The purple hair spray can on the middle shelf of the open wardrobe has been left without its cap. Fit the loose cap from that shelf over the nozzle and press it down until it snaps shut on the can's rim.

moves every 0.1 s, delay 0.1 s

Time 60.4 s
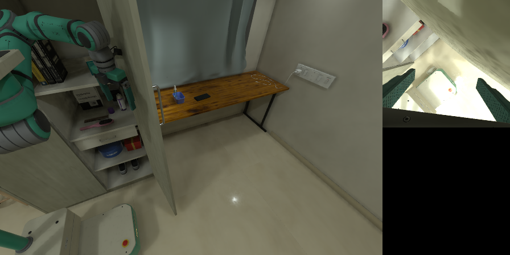C543 R416594397496599512589509455128e327524421

hold
R502496493499504501500e507508507
R506489482498509501495e519513515
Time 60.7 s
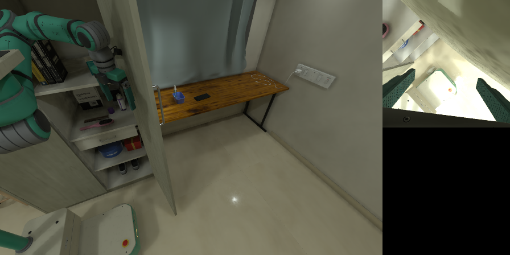C543 R416593397496599512588509454128e327524421

R509482472498514501500e526505513
R511477463497519501496e530492508
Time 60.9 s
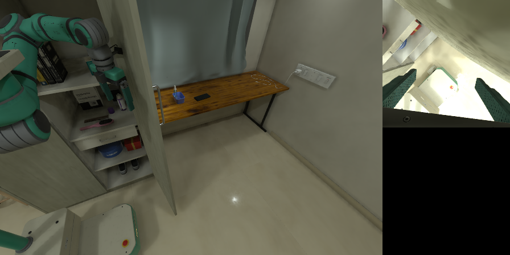C543 R417590392497599511584509447123e331527424

R513474458497523500500
R515473456497525499497
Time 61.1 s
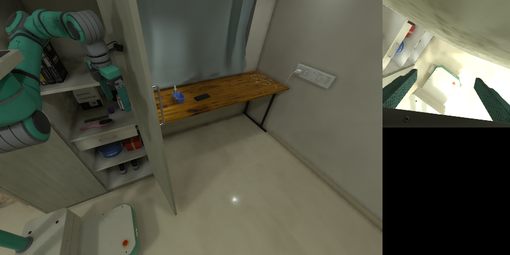C543 R420585383498600510574508434119e337525425

R515475457496527497500
R514477460494528494497
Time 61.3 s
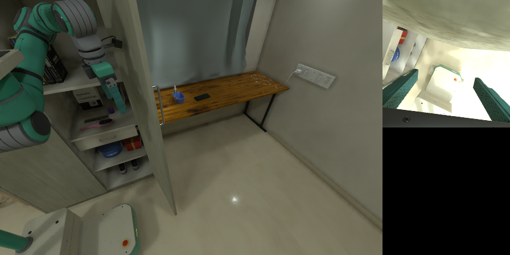C543 R423579373501600508560506420116e345522426

R510481465493527492500
R508484470492526492497
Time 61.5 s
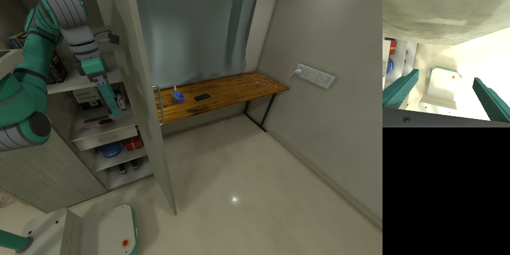C543 R425574365508600503542500409113e351524428

R506488475491526491500
R506491478490526490497e514539515
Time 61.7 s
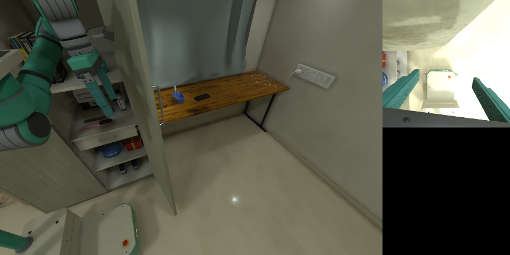C543 R427571359514599495522492403110e356529431

R505493481490525489500
R506494483490525489500
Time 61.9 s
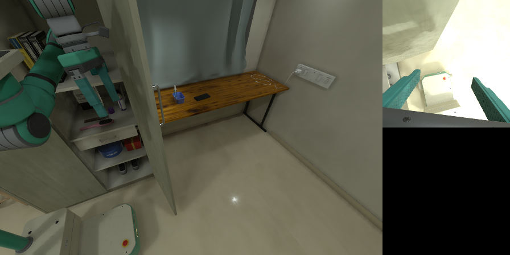C543 R428569354520597485502484401107e359537434

R506495485491525489500
R507496487491524488496
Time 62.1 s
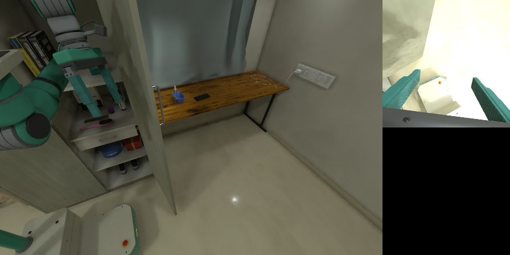C543 R429568350524593473481477404107e363548437

R507497489490523487500
R508498491489523486497
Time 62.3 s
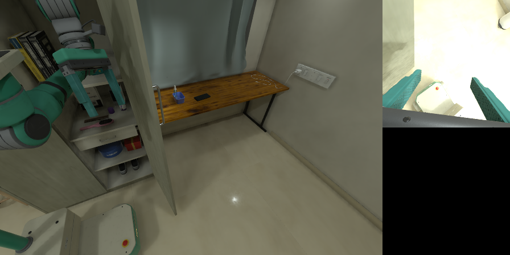C543 R430567348527589462462474411103e368559439

R507498493488521485500
R506499496488519483497
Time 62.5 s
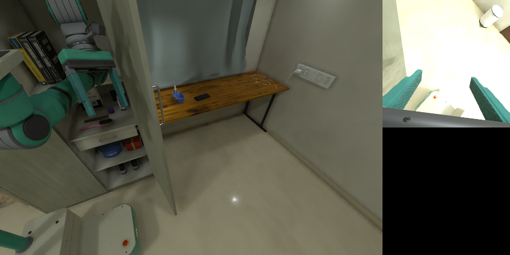C543 R432566346528582450444471422100e373573439

R503502502487514481500e489570487
R500505510485509479495e457570482
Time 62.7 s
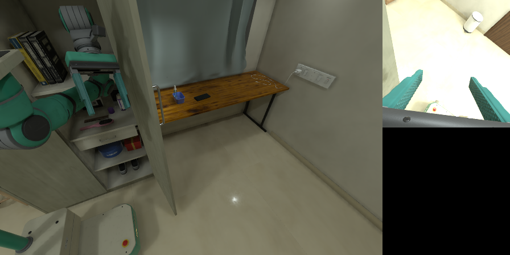C543 R433566345530575441433472431097e377588438

R493507522485502478500e434571472
R487509533485495479500e424570460
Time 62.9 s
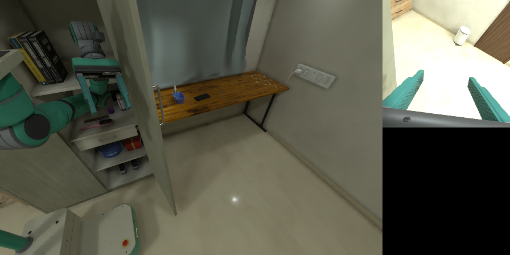C543 R433568349538558428423477441092e368604434

R483510540487489481497e432570448
R483512545489484483500e454569439
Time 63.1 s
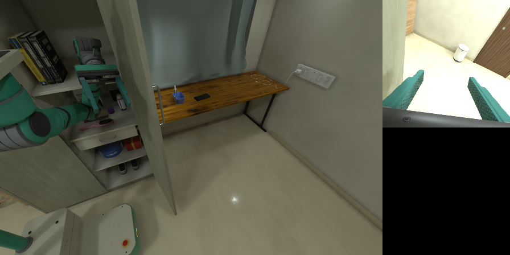C543 R429570357550542425423482439089e351620425

R483514547491480485497e473565435
R482515547492477487500e484557435
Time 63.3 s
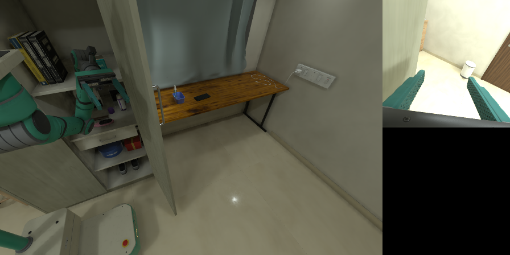C543 R427572364561532427428485433089e340636412

R481516547493475489500
R480518548494474491500
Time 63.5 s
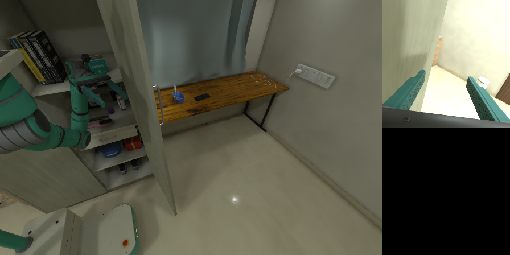C543 R422576378579517441442487419086e337650396

R479520548495473494496
R477521547495473496500
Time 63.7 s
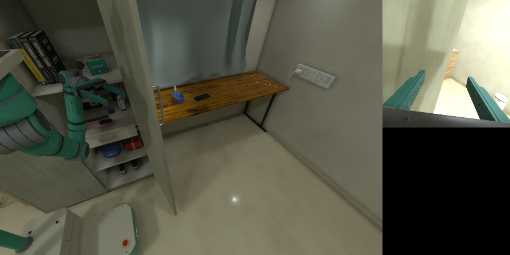C543 R417580388590508458459486410082e337660382

R475523547495473497500
R474525547495473498500e514518460
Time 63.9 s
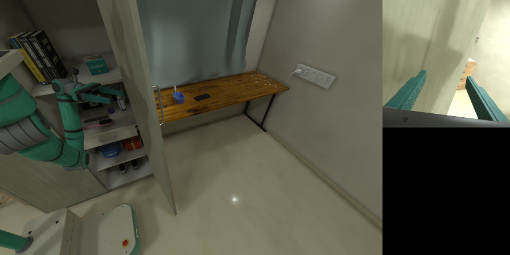C543 R412585399597503477478484404082e340666371

R473527546495474500500e513514466
R472528544495475502500
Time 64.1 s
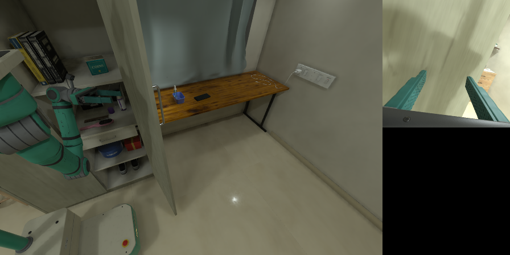C543 R406591409600501497497480402082e343670362

R472530543496476503503
R471531543496476504500
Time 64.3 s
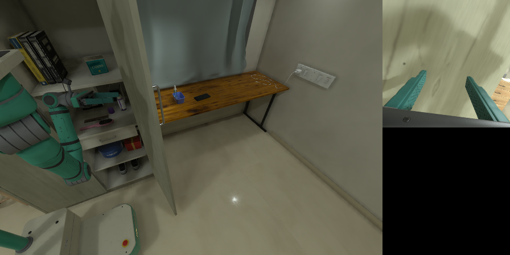C543 R402595417599502511511477403082e347673355

R471532542496476505496
R470533541496477506500
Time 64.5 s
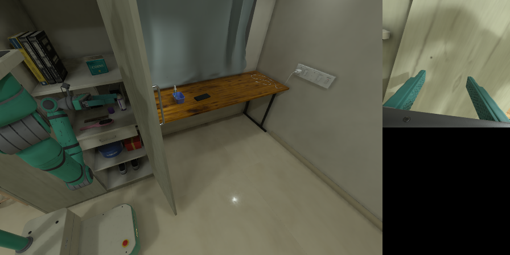C543 R394604428594506532533474409085e351675350

R469533540496478507500
R469534539496478508500
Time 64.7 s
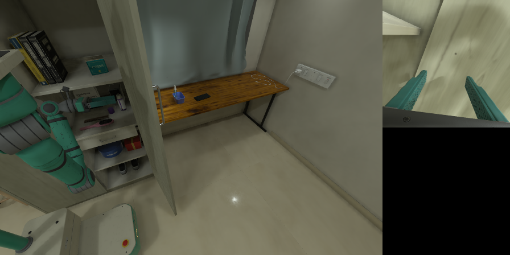C543 R387612437587511548549473417081e354676347

R468534538497478508500
R468534537497479507500
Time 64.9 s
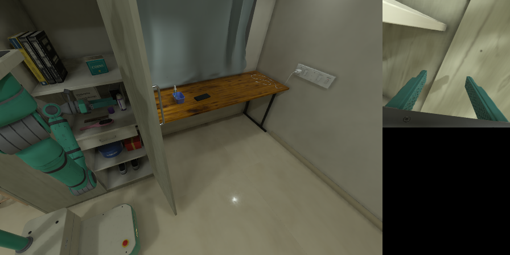C543 R382617444580515558559474424081e357676344

R468535537496479507500
R467535536496479508500
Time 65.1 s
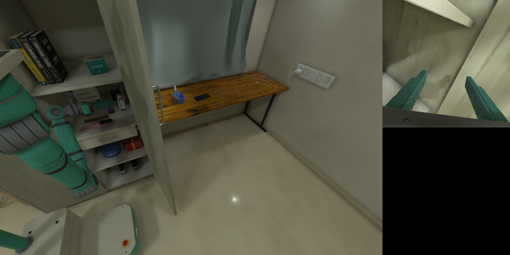C543 R375625452570521569572476435081e360677342

R467534535496479508500
R466534535496480508500
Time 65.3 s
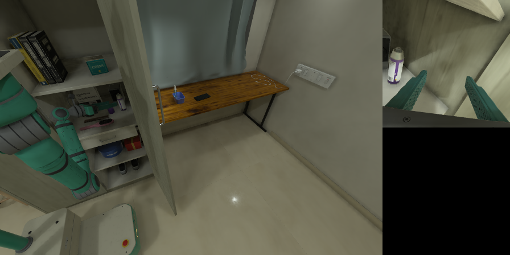C543 R366635462554528580584479451081e362677340

R466534534496480508500
R466535533496480508500
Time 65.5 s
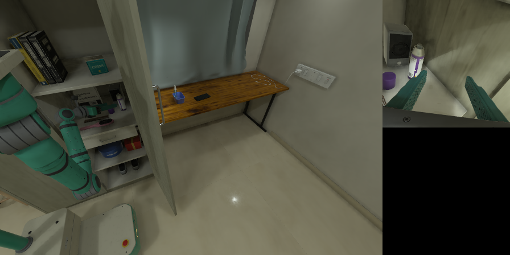C543 R358643470540533586592483464081e364678340

R467535532497481508500
R466534531497482507500
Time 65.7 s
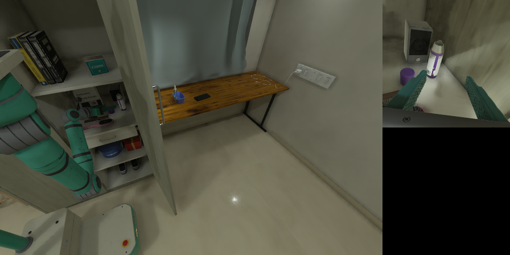C543 R350651477525538589597487478081e365678339

R467532530497483507500
R470530528497484506500
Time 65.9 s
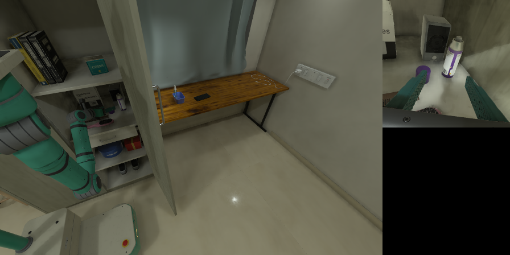C543 R343659483511541591599492491081e365678340

R475525524498486506500
R481518519499489505500
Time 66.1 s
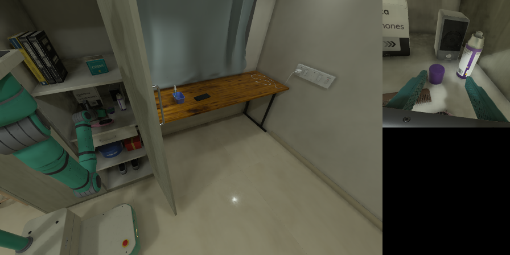C543 R336666489499543590600496503081e364677342

R488511512499493503500
hold
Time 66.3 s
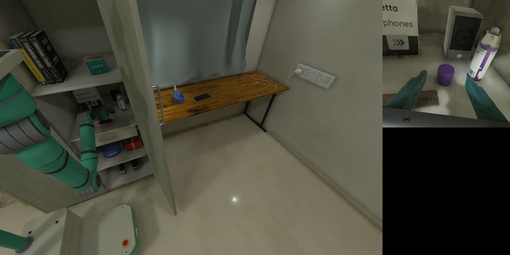C543 R332669493492544589600499510081e363677343

R500499502
hold
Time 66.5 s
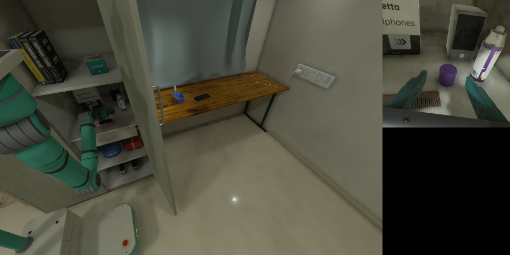C543 R332670493490544589599500511081e363677344

hold
hold
R499507512500499500500
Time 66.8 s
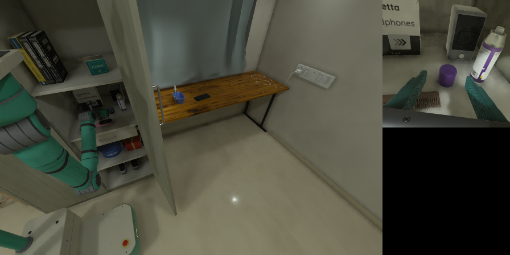C543 R332670493490544589599500511081e363677344

R498514524500498500496
R498516528
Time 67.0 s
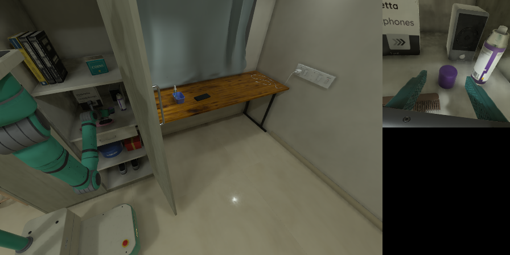C543 R332672497489544589599500512079e362677345

R498515525500499500500
R498512519
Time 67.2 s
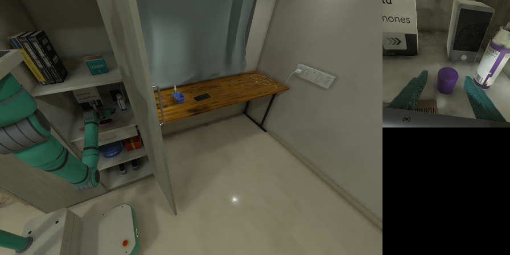C543 R331676503489544589599500513077e359676349

R499508513
R499504506
